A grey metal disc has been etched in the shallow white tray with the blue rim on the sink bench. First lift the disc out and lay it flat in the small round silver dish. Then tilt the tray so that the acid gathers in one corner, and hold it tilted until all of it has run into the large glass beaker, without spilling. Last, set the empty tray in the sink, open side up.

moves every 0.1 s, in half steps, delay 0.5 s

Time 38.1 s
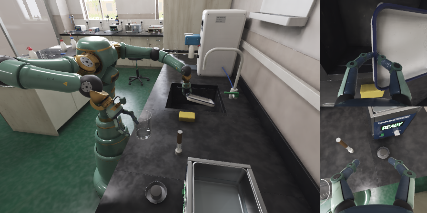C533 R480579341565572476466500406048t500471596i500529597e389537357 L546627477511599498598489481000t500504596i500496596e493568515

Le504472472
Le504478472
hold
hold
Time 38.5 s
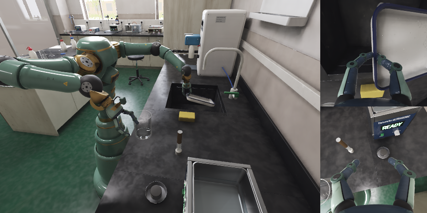C533 R480579341565572476466500406048t500471596i500529597e389537358 L546627476510599498598489482000t500504596i500496596e495559512

hold
hold
hold
R499500502 L499500502
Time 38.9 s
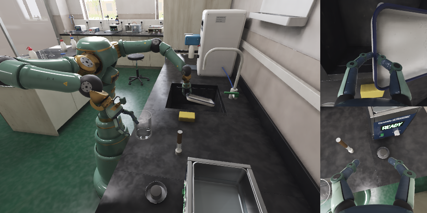C533 R480579341565572476466500406048t500471596i500529597e389537358 L546627476510599498598489482000t500504596i500496596e495552506

R499510502e506512498 L499510502e502520501
R499524502e506522500 L499524502e504536507
R499534502e504534501 L497536503500498500500e505548509
R499544502e506538500 L497544503e504554507
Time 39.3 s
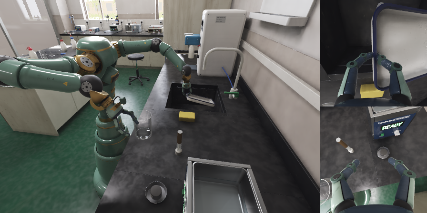C533 R480579341565572476466500406048t500471596i500529597e389537358 L546627476510599498598489482000t500504596i500496596e495552506

R497550503e508540500 L498550501e506558507
R496548501e506540500 L498548501e506556507
R498542501e506540500 L499542502e504550507
R499540502e506540500 L499538502e504546507
